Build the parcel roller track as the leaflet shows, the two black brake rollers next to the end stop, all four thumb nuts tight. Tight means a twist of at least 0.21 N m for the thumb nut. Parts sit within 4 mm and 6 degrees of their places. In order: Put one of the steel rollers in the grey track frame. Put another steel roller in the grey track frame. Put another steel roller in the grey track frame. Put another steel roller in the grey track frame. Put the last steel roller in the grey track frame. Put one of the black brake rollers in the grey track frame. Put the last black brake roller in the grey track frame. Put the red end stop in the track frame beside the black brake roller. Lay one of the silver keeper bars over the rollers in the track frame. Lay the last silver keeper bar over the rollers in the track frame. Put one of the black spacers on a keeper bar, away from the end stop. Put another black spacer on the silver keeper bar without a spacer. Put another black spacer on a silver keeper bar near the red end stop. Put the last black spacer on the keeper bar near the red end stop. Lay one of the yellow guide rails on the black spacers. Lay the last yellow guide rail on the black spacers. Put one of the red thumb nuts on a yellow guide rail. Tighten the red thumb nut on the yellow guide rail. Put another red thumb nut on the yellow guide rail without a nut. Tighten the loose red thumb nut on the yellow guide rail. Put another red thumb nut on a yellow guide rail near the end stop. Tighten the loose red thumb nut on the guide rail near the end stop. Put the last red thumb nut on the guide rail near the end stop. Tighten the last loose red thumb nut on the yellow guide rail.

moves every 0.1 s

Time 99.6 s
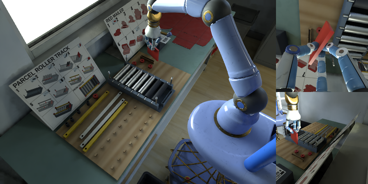C552 R518679464500600501414500448002t500484646i505502647m495502647e567593406

R516479446499530500500
R516483445499530500500
R517487445499530499500
R516491444499530499500
R516496445499531500500
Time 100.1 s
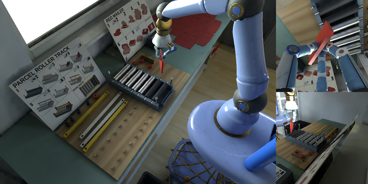C552 R527672435500600501400500500002t500484646i505502647m495502647e576574383

R516502446499531500500
R516510447499530499500
R515519449499530499500
R512531457499526499500
R510540466499521500500
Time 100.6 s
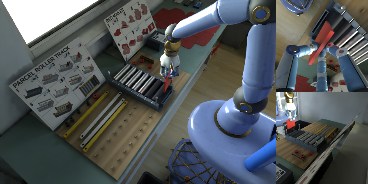C552 R534682410500600500413500550001t500484646i505502647m495502647e582567369

R506540480499513500500
R503531491
R501517497
R500506499500500500500
hold
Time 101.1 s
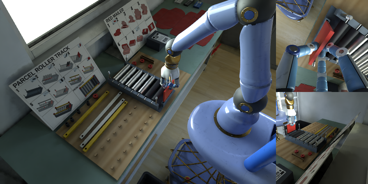C552 R536694406500600500418500557001t500484645i505502647m495502647e577569372

R500499500
R500500500500500501500
R501505499502500503500
R501509499503500504500
R501510499502500503500
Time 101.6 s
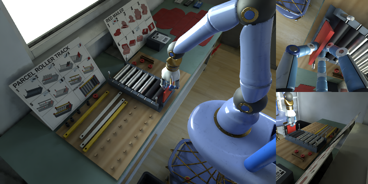C552 R536696405496600503418496557001t500484645i505502647m495502647e577569372

R501509499501500502500
R501506500
R500502500
hold
hold
R500506500
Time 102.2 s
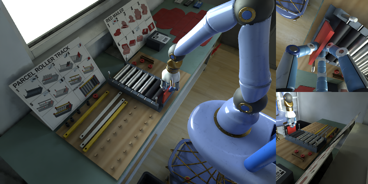C552 R536698405495600503418494557001t500484645i505502647m495502647e576570373

R500512500
R500514500m534481468
R501511500
R500506500
hold
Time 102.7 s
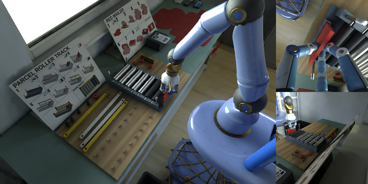C552 R536704405495600503418495557001t500484645i505502647m495502647e572572376

hold
hold
Rt500491499i498500497m502500497
Rt500491497i505504500m494505500
Rt500491496m494505500
Rt500489497m496504500
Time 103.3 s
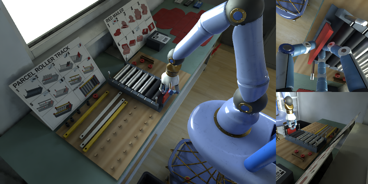C552 R536704405495600503418494557013t500476643i508504646m492505647e572572376

Rt500489502
Rt500493504
Rt500497504
hold
hold
hold
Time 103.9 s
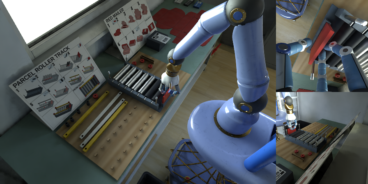C552 R536704405495600503418494557022t500466646i510506647m490506647e572572376

R500487499
R498476498500497500500
R490475496501486499500
R480483494501473498500
R470489492501463498500
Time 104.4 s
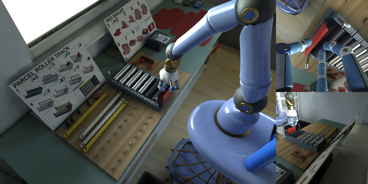C552 R532695404496600503408495539022t500466646i510506647m490506647e576570372

R464492489500458498500
R461495488501456498500
R459498488501456498500
R459500488500456499500
R458501488500456499500
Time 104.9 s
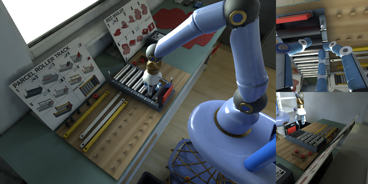C552 R511693397498600502408499462022t500466646i510506647m490506647e568574375

R458502488501456499500
R457504488501457499500
R458505488500457499500
R458506488500456499500
R457507488500456500500
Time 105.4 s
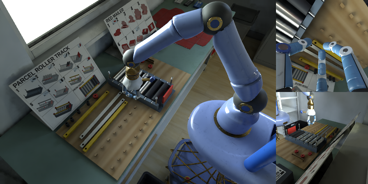C552 R489695391499600501464501407022t500466646i510506647m490506647e555584382

R457508488500456500500
R458510489500456500500
R458511488500456499500
R458513488500456499500
R460516489500457500500
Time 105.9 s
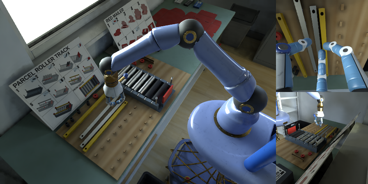C552 R466700384501600501543500410022t500466646i510506647m490506647e540602386

R465518490499460500500
R470520491499466500500
R478521494500476501500
R487519497500486501500
R495511499500494501500
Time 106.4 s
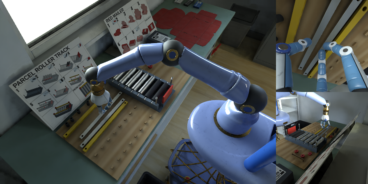C552 R453710380501600500583499444022t500466646i510506647m490506647e529620384

hold
R500500500
hold
R500501500
R500508500
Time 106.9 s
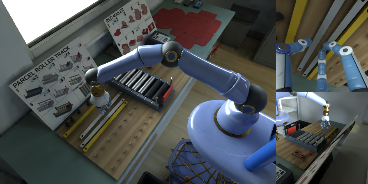C552 R452712380500600500584500445022t500466646i510506647m490506647e529621384

R499515500
R499520500
R500520500
R500515500
R500510500
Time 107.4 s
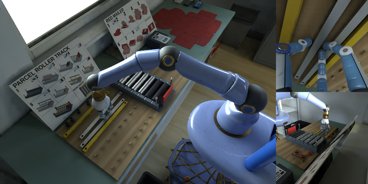C552 R452721380500600500584500445022t500466646i510506647m490506647e527626383

hold
hold
R500501500t500502500i498499500m502499500
Rt500504500i496498500m504498500
Ri496498500
Rt500504500i496498500m504498500
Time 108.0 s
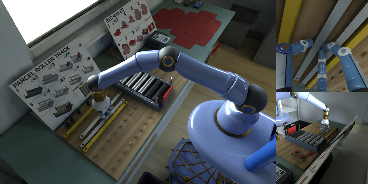C552 R452721380500600500584500445015t500469646i507504647m493504647e527627383

Rt500504501i496498500m504498500
Rt500504501
Rt500500501i498499499m502499499
R500501500t500510496i486492490m514492491
R500493500t500520490i474485478m525486479
R501483500t500527486i468482470m532482470
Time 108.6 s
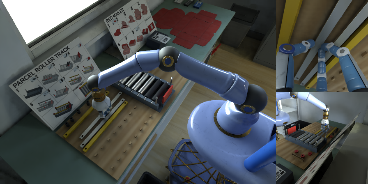C552 R452720380500600500584500445007t500477645i505501646m495501646e527626383

R501476501t500521489i470485473m530485473
R501476501500501500500i469486473m530486473
R501483501t500520489i469486472
hold
hold
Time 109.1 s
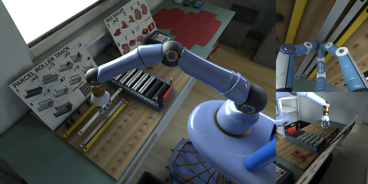C552 R453712381500600500583500444005t500478644i505499645m495499645e529621384

hold
R503487504500503500500
R508475509500507500500
R518468519500515500500
R526469529500522500500
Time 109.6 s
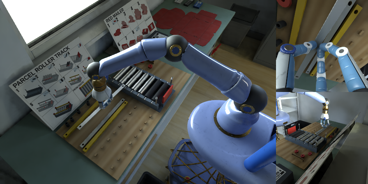C552 R456703385500600500576500435005t500478644i505500645m495500645e533613386

R532472536500526500500
R535476538500528500500
R537480540500529500500
R538483541500529499500
R538485542500529499500
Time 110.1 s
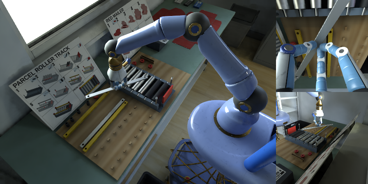C552 R474692405499600500536500407005t500478644i505500645m495500645e549597393

R538488542500529499500
R539490542500528500500
R539491542500528500500
R538493541500529499500
R537496541500529499500
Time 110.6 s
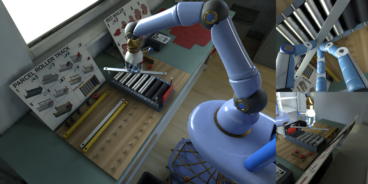C552 R494687427500600500484500401005t500478644i504500645m495500645e562589398

R536499540500529500500
R534502537500527500500
R526506528500521499500
R517510518501514499500
R508507509
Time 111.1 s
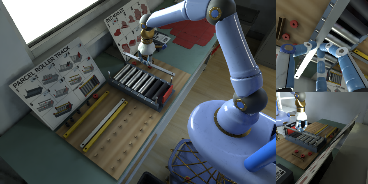C552 R509689444500600500444500417005t500478644i504500645m495500645e568589402

R503502503500502500500
R500499500500500500500
hold
hold
R500500500
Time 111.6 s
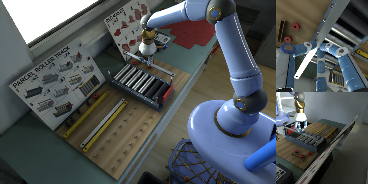C552 R510690444500600500443500418005t500478644i504500645m495500645e568589402

R500503500
R499508499
R499511498
R500511499
R500508500
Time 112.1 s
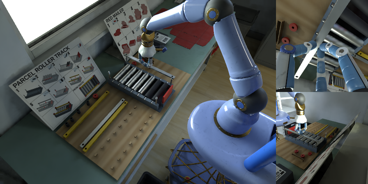C552 R510694444500600500443500418005t500478644i504500645m495500645e567590403

hold
hold
hold
R500507500
R500516500
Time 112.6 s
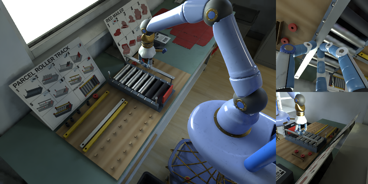C552 R510696444500600500443500418005t500478644i504500645m495500645e566591404

R500521500
R501521500
R501519499
R500515499
R500508500
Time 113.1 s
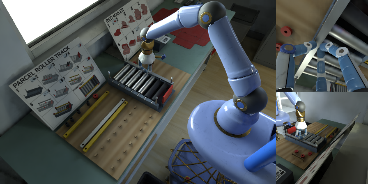C552 R510706444500600500443500418005t500478644i504500645m495500645e564596406

hold
hold
hold
R500500500500499500500t500488500i503505500m496505501
Rt500485500i506506502m495506502
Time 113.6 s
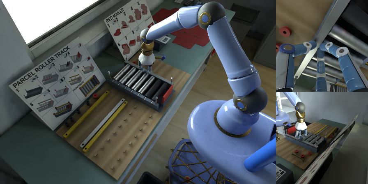C552 R510707444500600500444500417009t500475644i506500645m493500645e563596407

Rt500485500
Rt500492501i503504501m497504501
Rt500500502
Rt500503502
hold
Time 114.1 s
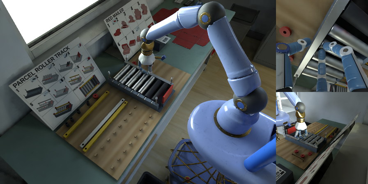C552 R510707444500600500444500417022t500465646i510506646m490506647e563596407

hold
hold
R499488498
R496477494500497500500
R486477479500487500500
R474484464500476500500
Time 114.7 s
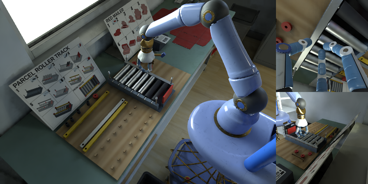C552 R507700440500600500450500413022t500466646i510506646m490506647e564593404

R466491455500471500500
R464495452500470500500
R464498450499470499500
R465500450499471499500
R464502451499472500500
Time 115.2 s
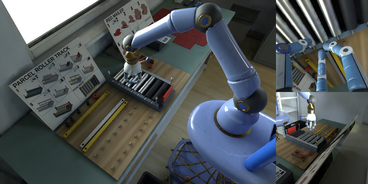C552 R489698415501600500502500400022t500466646i510506646m490506647e556593396

R465504451500472501500
R464504451500472501500
R464506450500472500500
R465508451500472500500
R465511451499472501500
